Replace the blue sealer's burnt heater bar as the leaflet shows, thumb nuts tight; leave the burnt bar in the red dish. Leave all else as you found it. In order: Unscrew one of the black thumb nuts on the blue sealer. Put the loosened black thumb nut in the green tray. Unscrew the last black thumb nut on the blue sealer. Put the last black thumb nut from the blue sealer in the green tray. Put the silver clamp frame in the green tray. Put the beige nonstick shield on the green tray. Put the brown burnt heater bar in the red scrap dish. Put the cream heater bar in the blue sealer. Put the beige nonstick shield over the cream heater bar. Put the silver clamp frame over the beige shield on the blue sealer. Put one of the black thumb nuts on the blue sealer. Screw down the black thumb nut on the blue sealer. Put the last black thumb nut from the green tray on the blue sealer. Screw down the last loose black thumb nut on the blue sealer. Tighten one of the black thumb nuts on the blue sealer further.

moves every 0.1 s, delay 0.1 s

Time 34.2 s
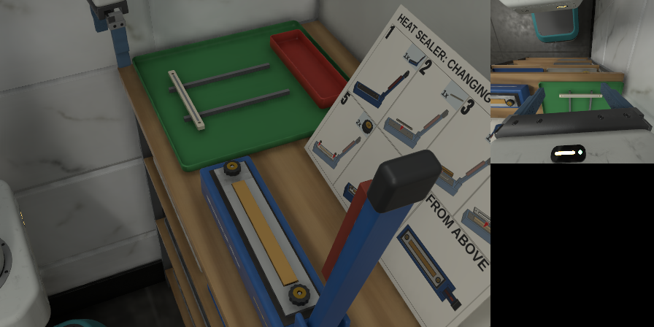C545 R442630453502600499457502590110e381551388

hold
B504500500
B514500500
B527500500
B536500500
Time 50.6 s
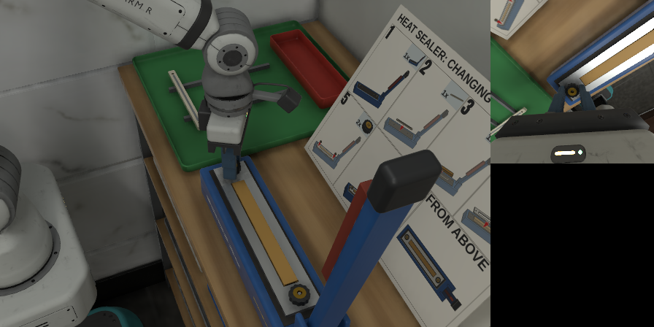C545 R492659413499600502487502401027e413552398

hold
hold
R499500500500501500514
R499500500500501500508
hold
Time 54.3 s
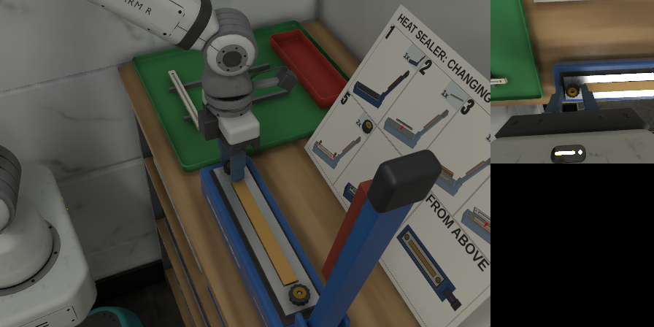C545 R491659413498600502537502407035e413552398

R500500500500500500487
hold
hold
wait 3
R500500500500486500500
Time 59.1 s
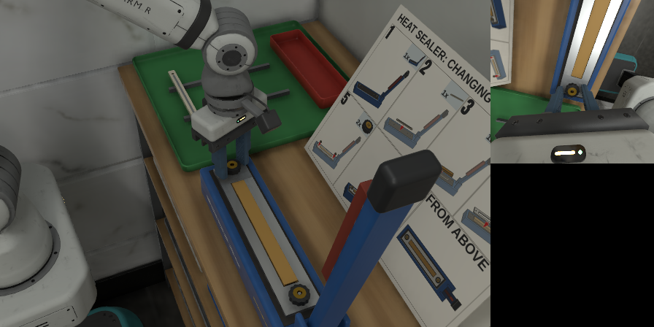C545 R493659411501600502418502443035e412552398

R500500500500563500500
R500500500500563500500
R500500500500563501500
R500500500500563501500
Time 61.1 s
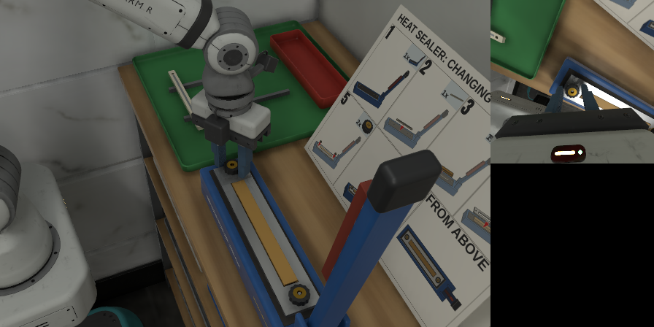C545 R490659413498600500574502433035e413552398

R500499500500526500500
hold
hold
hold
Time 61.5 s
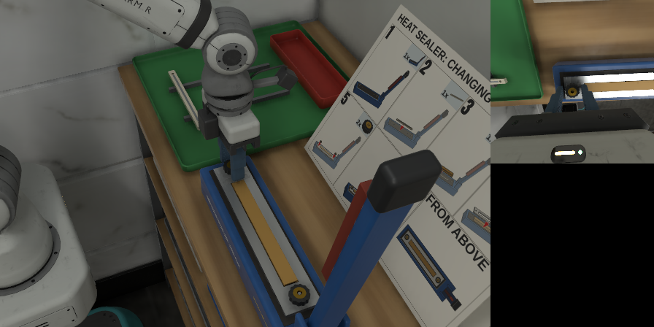C545 R491659413499600501537502407035e412552398

R500500500500500500487
hold
R500500500
hold
hold
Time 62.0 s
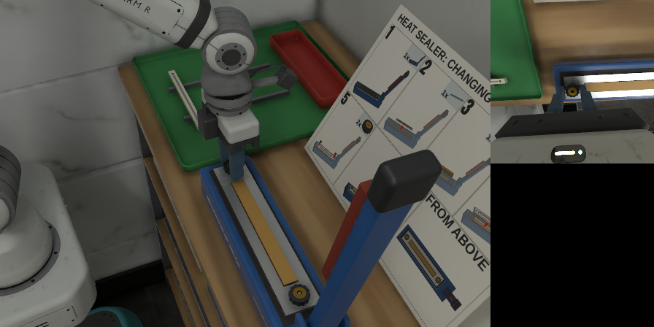C545 R491659413499600501537501407027e412552398

hold
R500500500500486500500
R500500500500462500500
R500500500500444500500
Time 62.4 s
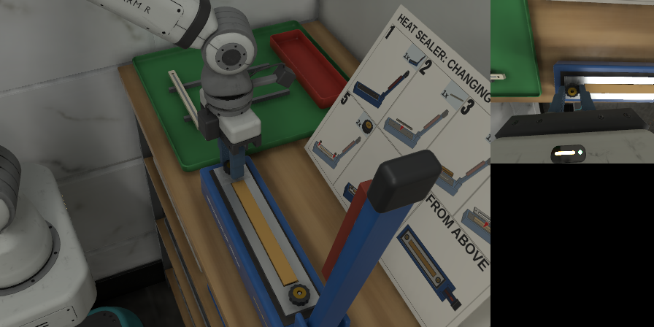C545 R491659413499600501549501413027e412552398

R500500500500438500500
R500500500500438500500
R499500501500437500500
R499500501500437500500
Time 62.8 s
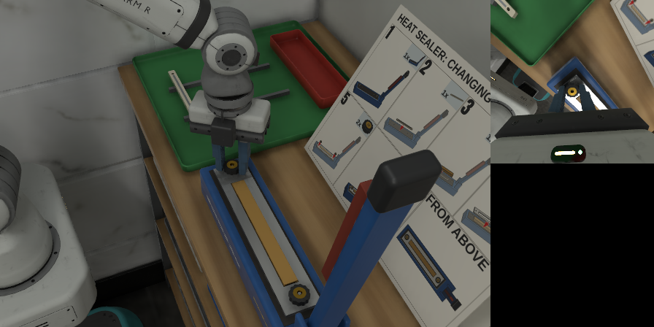C545 R489659412498600499598501482027e412552398

R499500501500437500500
R499500501500437500500
R499500501500437500500
R499500501500437501500
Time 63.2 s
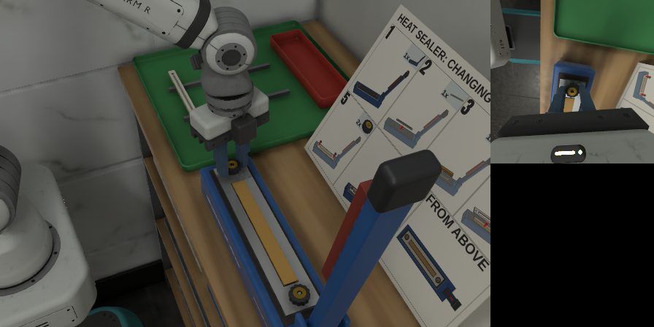C545 R488659410500600498576501566027e412552398

R499500501500437501500
R499500500500437500500
R499500500500437500500
R499500500500437500500
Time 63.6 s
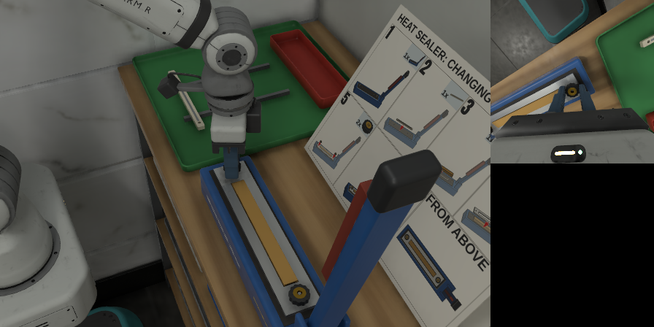C545 R490659408502600499496501600027e412552398

R499500500499437500500
R499500500499437500500
R499500500500437500500
R499500500500437500500
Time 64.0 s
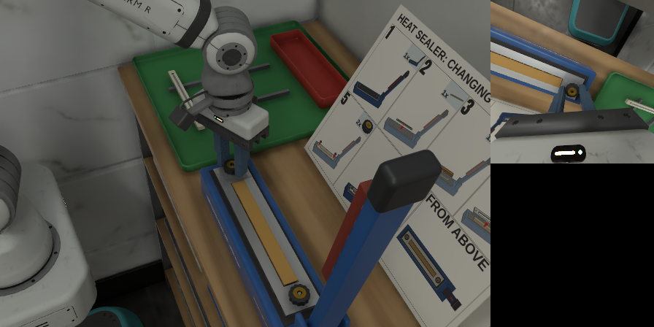C545 R492659408502600500427502568027e412552398

R499500500500437500500
R500500500499436500500
R500500500500436500500
R500500500500437500500
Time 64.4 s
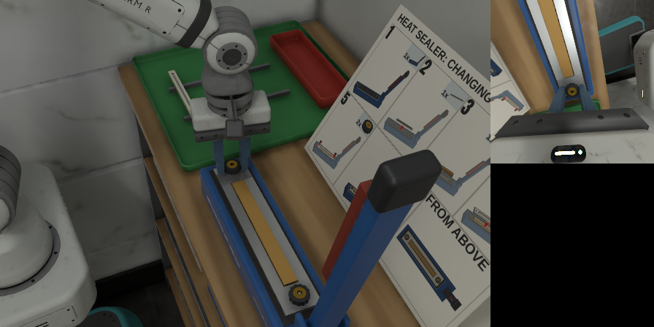C545 R493659410501600501404502473027e412552398

R500500500500437500500
R500500500500437500500
R500500500500437500500
R500500500500450500500
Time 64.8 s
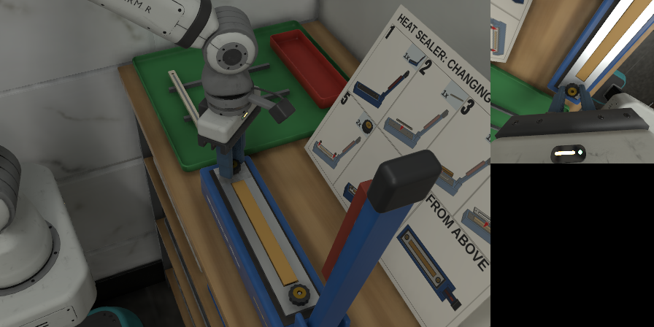C545 R493659412499600502460502408027e412552398

R500500500500474500500
hold
hold
hold
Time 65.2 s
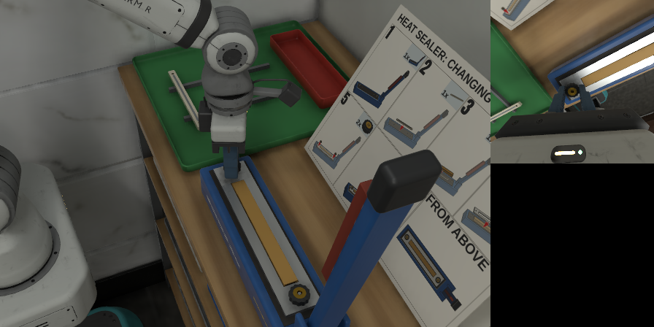C545 R492659413499600502493502400027e412552398

R500500500500500500514
R500500500500500500508
hold
hold
R500500500500512500500
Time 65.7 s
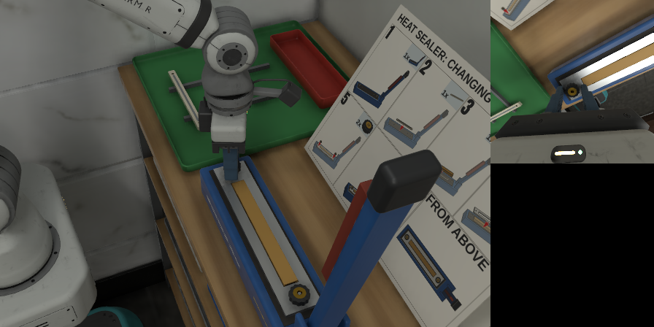C545 R492659413499600502494502400035e412552398

R500500500500534500500
R500500500500551500500
R500500500500557500500
R500500500500557500500
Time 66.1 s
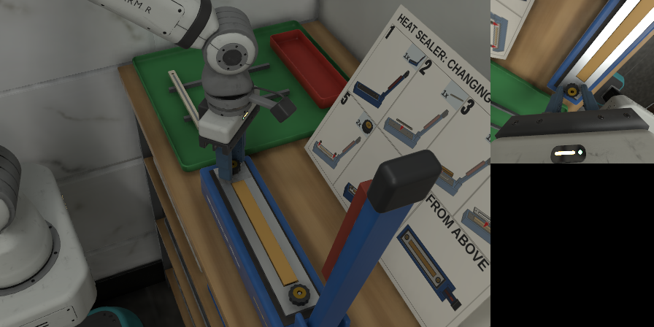C545 R493659412500600502446502416035e412552398

R500500500500557500500
R500499500500557500500
R500499500500557500500
R500500500500557500500
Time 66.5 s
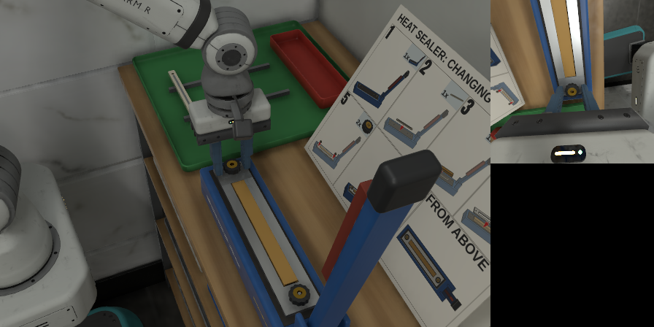C545 R493659410502600502402502482035e412552398

R500500500500557500500
R500500500500557500500
R500500500500557500500
R500500500500545501500
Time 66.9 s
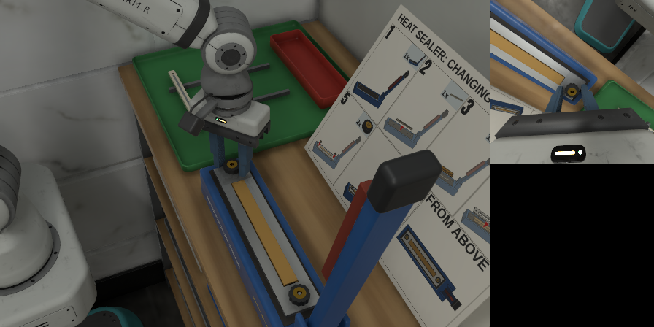C545 R492659408503600500419502559035e412552398

R500500500500524501500
hold
hold
hold
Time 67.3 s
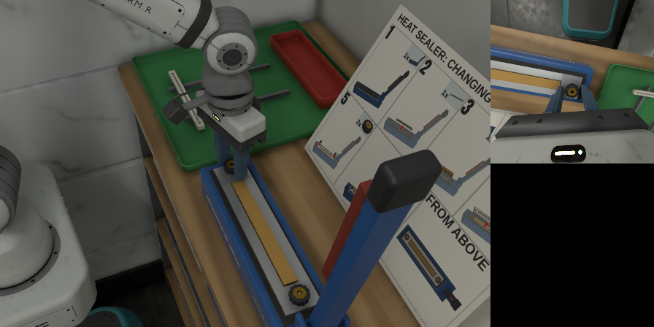C545 R491659408502600499441502581035e412552398

R500500500500500500487
hold
hold
hold
R499500500500487500500
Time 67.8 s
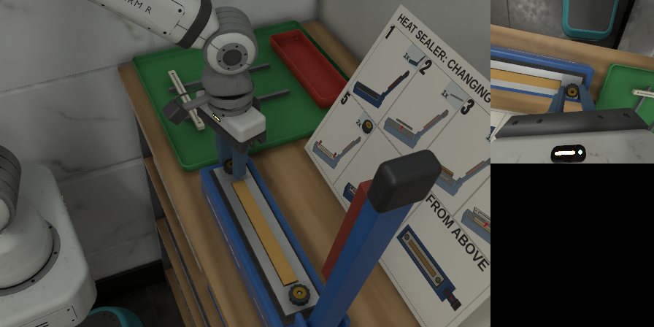C545 R491659408502600499442502581027e412552398

R499500500500466500500
R500500500500449500500
R499500500500443500500
R499500500500443500500
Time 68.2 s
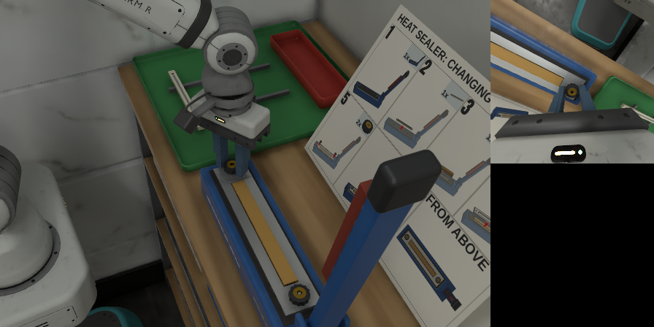C545 R492659408502600500414502551027e412552398

R499500500500443500500
R499500500500443500500
R499500500500443500500
R499500500500443500500
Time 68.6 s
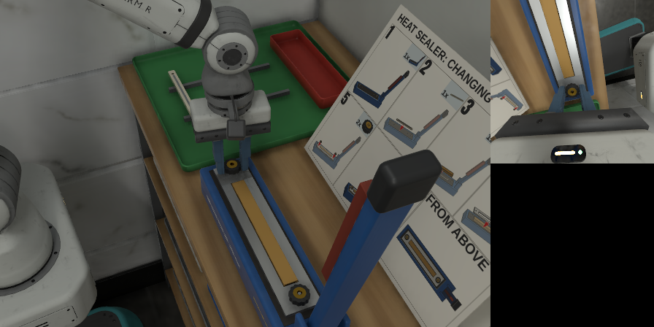C545 R493659410501600501404502473027e412552398

R499499500500442500500
R499500500500442500500
R500500500500443500500
R500498500500455500500
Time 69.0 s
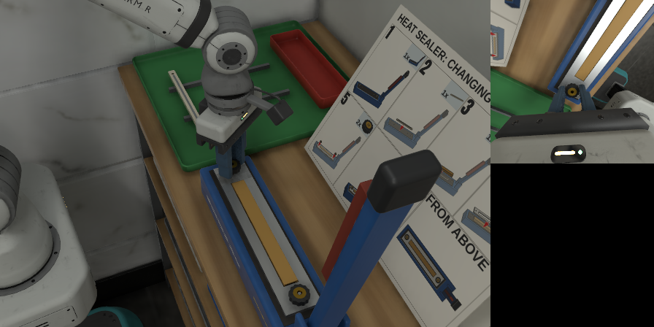C545 R493659412500600502454502411027e412552398

R500496500500477500500
R500495500500493500500
hold
hold
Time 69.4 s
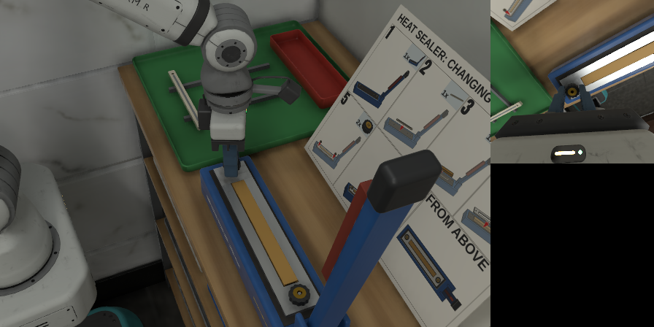C545 R492658413499600502494501400027e411552398

hold
R499496500500501500490
R499491500500502500500
R498484503500507500500
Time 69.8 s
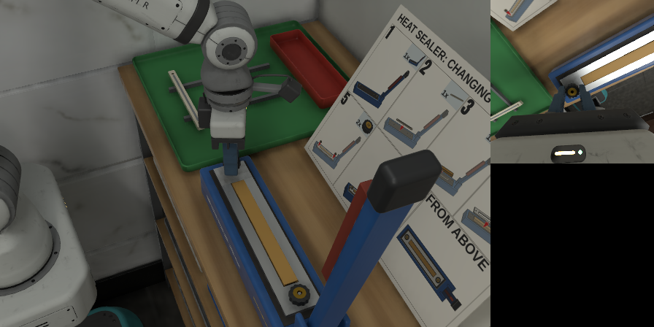C545 R492656413499600501493501400027e411552398

R497482507500515500500
R495487513500529500500
R493495517501540500500
R492500520501547500500
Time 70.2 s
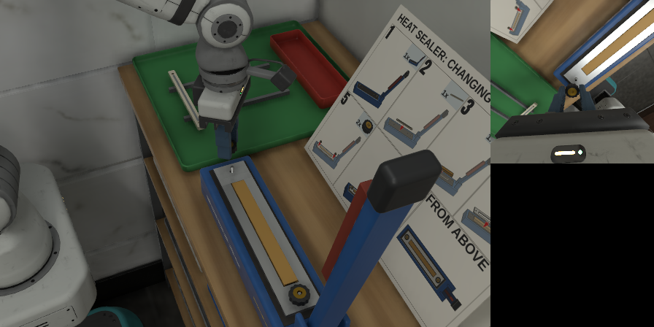C545 R491651416500600502464501407027e407552397

R491502522500549500500
R491502523500549500500
R491502522500550501500
R491501521501550501500
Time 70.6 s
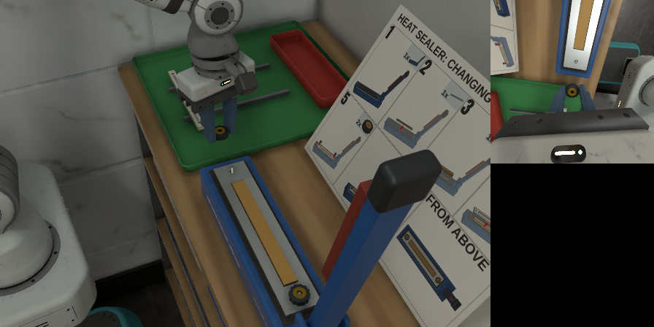C545 R488651424502600501413502451027e406552398

R492502521501550500500
R491503522500550500500
R491506522500550500500
R491510522500549500500
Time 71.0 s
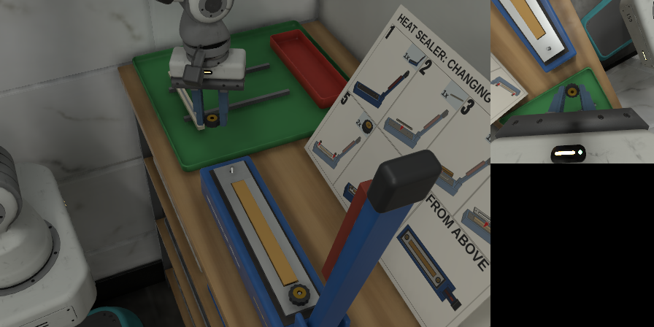C545 R484652431502600500402502520027e406552399

R491515521501547500500
R492524518501542500500
R495532515501535500500
R497537509500522500500
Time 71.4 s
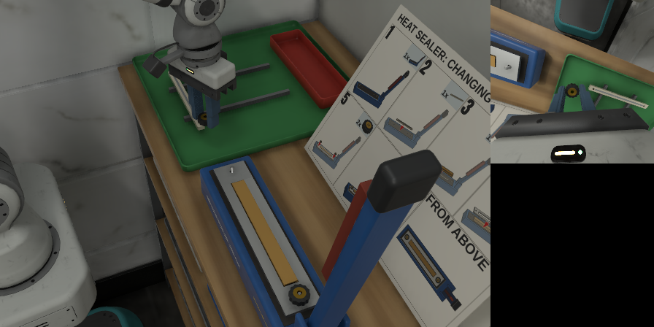C545 R480660438502600499433502574027e409552402

R498536504500510500500
R499529500
R500520500
R500512500
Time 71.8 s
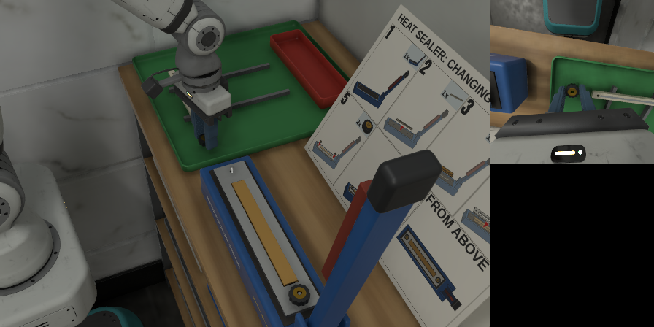C545 R479673440502600499444502583027e417554407

R500507500
R500503500
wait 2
R500501500500500500514
R500501500500500500510
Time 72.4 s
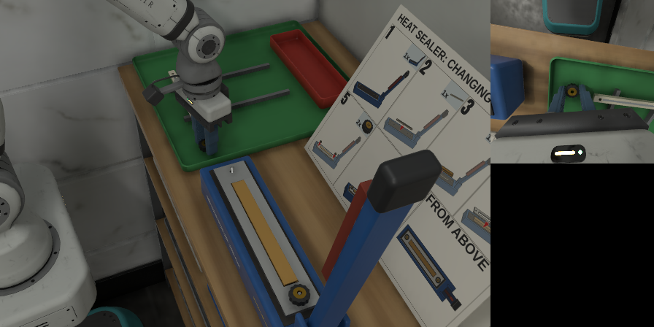C545 R479676440502600499444502583027e420555408

hold
hold
hold
hold
R500497500
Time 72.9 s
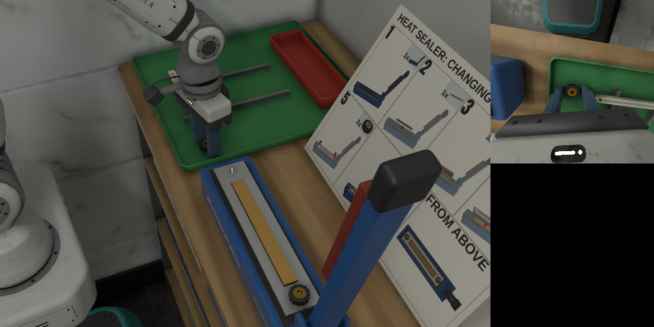C545 R479677440502600499444502583037e420555409

R500492500
R500482500
R500471500
R501460497500504500500
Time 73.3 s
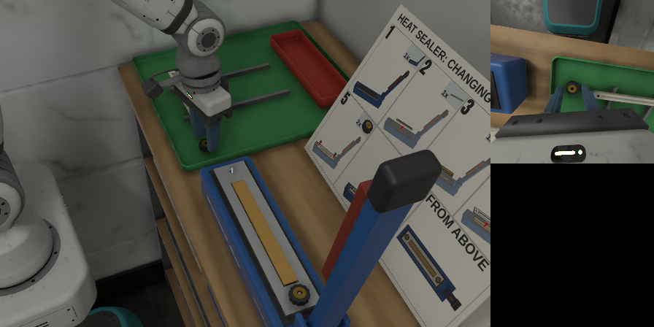C545 R479672440502600499444502583037e418554407

R502451493500510500500
R506453484499522500500
R511463474499537500500
R515478467498549499500
